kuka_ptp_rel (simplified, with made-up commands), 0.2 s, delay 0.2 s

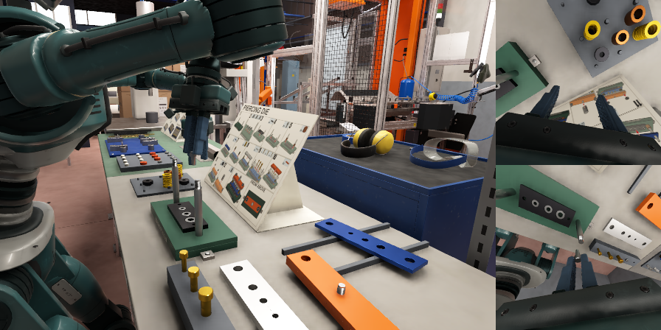R joints 106 41 -93 123 -63 102 -136, 301 -162 208, -23 -19 -95, 63 -77 0, 11. L joints 94 41 -98 114 91 -84 -152, 405 140 112, 0 0 -100, 71 71 0, 67. Torso joints 420. Base. Camera 127 -758 337, 43 87 -25, 90 -44 1

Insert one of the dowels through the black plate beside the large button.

R: PTP_REL {A1 -4.50, A2 -2.23, A3 -4.27, A4 0.27, A5 -7.92, A6 -2.82, A7 -5.10}
R: GRIP(0.0)
L: PTP_REL {A1 0.07, A2 0.07, A3 0.05, A4 0.04, A5 0.08, A6 -0.05, A7 -0.03}
